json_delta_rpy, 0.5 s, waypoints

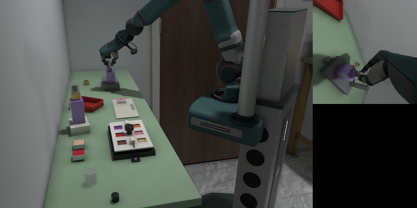R 632 63 924, 41 -41 -82, 70 71 0, 1, tips 16 34 124, 16 56 125, 7 45 63. Camera -290 989 1218, 54 -76 -36, -82 -57 0

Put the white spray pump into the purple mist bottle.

{"arm": {"position": {"x": 0.0, "y": 0.1, "z": -10.1}, "rotation": {"roll": -0.3, "pitch": 0.0, "yaw": 0.3}, "grip": 0.00, "thumb": {"thumb_x": 0.4, "thumb_y": 5.5, "thumb_z": -1.5}, "index": {"index_x": 0.5, "index_y": -4.5, "index_z": -1.5}, "middle": {"middle_x": 0.0, "middle_y": 0.0, "middle_z": -0.2}}}
